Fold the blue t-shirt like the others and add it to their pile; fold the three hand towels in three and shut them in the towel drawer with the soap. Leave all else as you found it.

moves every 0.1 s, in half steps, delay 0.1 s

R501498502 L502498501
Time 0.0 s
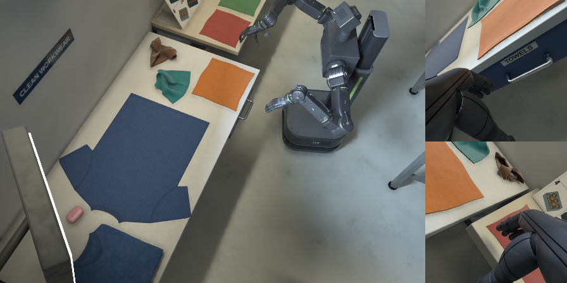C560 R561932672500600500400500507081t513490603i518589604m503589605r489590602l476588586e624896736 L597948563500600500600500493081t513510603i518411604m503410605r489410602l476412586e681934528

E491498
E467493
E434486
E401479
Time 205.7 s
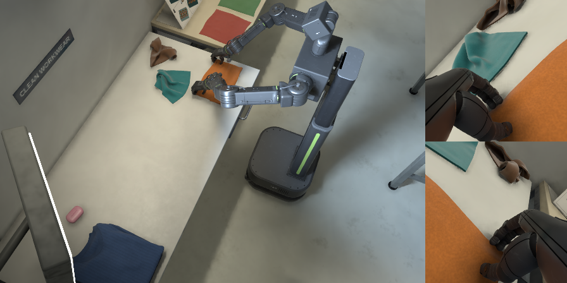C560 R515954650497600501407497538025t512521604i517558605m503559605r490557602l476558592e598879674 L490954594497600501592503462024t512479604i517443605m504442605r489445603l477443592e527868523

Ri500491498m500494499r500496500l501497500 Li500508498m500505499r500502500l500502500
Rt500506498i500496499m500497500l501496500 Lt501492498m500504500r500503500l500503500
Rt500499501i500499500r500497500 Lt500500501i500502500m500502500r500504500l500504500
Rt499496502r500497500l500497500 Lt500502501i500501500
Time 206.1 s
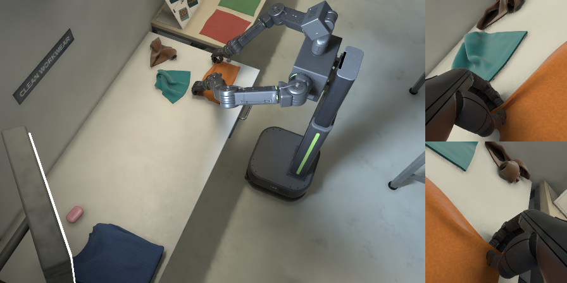C560 R515955650497600502407497538005t514535600i517551604m503554604r490552602l477554592e598879674 L490955594497600501592503462004t514465601i518450604m504447604r489448603l477446592e527868523

Rt499496502i500500501m500499501 Lt499503501i500501500m500501500r500503500l500503500
Rt500502500i500497500m500498500r500498500l500498500 Lt500497499i500504499m500502500
R502502499t501511496i500493498m500496499 Lt501489496i499508498m500504499
Rt501512496i500492498m500495499r500498500l500498500 L502502499
Lt501489496i500508498m500504499r500501500l500501500
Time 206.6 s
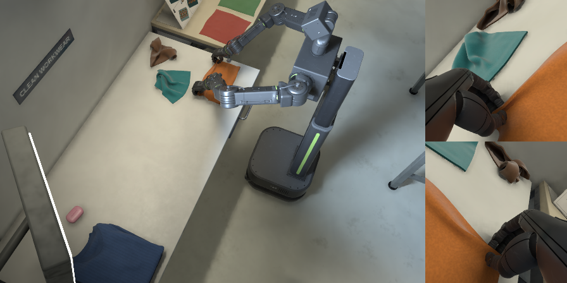C560 R515955650497600502407497538005t513534602i518550604m503552604r490550602l477551592e598879674 L490955593497600501592503462004t514466602i518451604m504449604r489452603l477450592e527868523

Rt501511496i499492498r500498500l500498500 Lm500504499r500502500l500502500
R502504499m501496499r500498500l500498500
Rt501509497i500493498r500498500l500498500 L502504499t501491497r500502500l500502500
Rt500506498i500495498 Lt500494498i499506499m500503500
Rt500503499i500496499m500498500r500499500l500499500 Lt500496499i499505499m500502500
R502502499t499500500i500498500r500499500 Lt500499500i499504499r500501500l500501500
Rt499499501m500499500 Lt500500501i500503500m500501500r500502500
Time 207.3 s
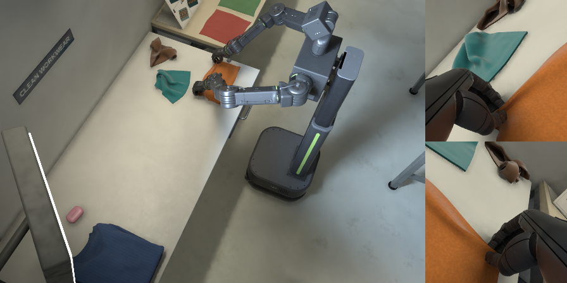C560 R515954650497600502407497538004t514534603i518549605m504550605r490546602l477547592e598879674 L490955594497600502592503462003t513466603i517451605m503451605r489455603l476453592e528868523

Rt499498501i500499500 Lt500501501i500502500l500501500
Rt499498501r500499500l500499500 Lt499502501
L501504497l500502500
Rt499497501
Lt499502501
hold
Rt500504499i500497499m500498500 Lt500496499i500505499m500502500
Rt501511496i500493498m500496499 Lt501489496i500508497m500504499r500501500
Rt502517493i499490496m500495498 L502502499t502483493i499512496m500506498
Ri499490496m500494498r500499500l500499500
hold
L501504497t502483493m501506498r500501500l501501500
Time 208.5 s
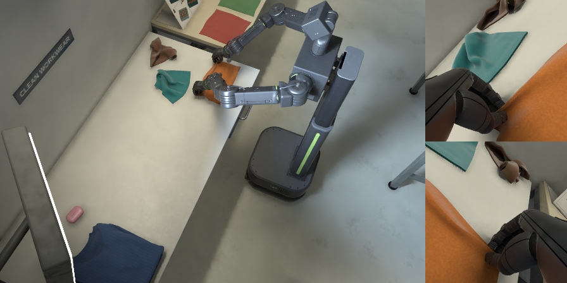C560 R515954650497600502407497538002t513534603i517548605m504549605r490544602l477546592e598879674 L490954594497600502592503462002t513466603i517452605m503452605r489457603l476455592e527868523

Rt502516493i500490497 Li500512495
Lt502482492i500513495r500501500
Rr500499500 L501502497l500501500
Rt501517493i499489496m500494498l500499500
R502504499
hold
Rt502518492r500499500
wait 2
R502500499 L501500497
R502492499 L501494497
R504482498499500498500 L503482497499498498500
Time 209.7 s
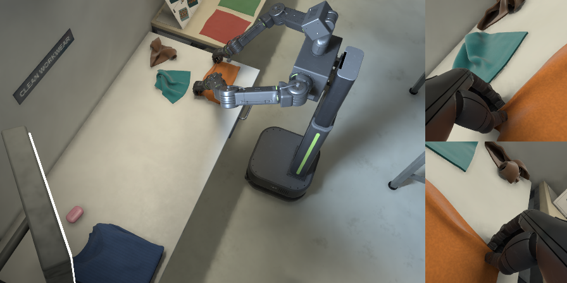C560 R515954650497600502407497538002t513534603i518548605m503548605r490543603l477544592e598879674 L490954594497600502592503462002t514466603i518452606m504453605r489458603l477457592e527868523

R507470495l500499500 L507470497r500501500
R514458492501502502500 L517458495501498502500m500506497
R521452489503502507500 L527454491503500507500
R531456485503500512500 L538456487505500511500
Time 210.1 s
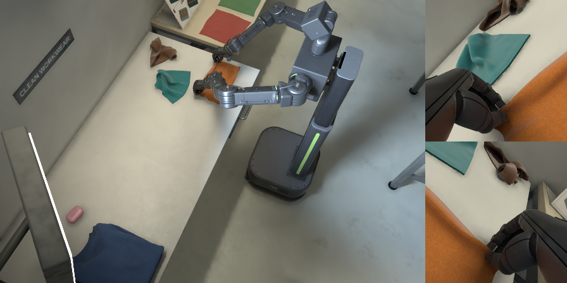C560 R515951650498600501407497538002t513534603i518548605m503548605r490543603l477544592e599877676 L490951593498600501593503463002t513466604i518452606m504453605r489459603l477457592e527866521

R538464482504500516500 L544464482506500515500
R544472482508500518500 L550472479508500518500e501494465
R550480479509500522500 L554480480509500522500
R552492479510500524500e534514514 L555492477510500524500
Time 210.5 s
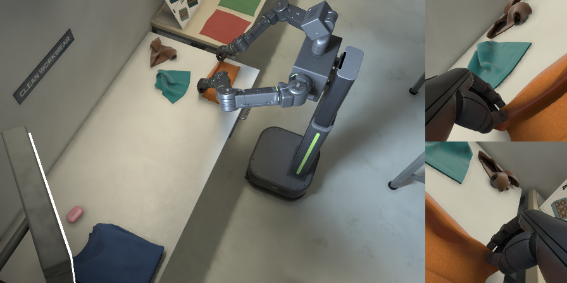C560 R520945647490599504408489538002t513534603i518548605m503548605r490543603l477544592e604877679 L496945591490599504592511463001t513466603i518452606m503453605r489459603l477457592e527864515

R554502478509500522500 L555504477510500524500
R550514479509500522500 L552514479509500522500
R548524480508500518500 L548522480508500518500
R541528483507500517500 L543528482506500515500
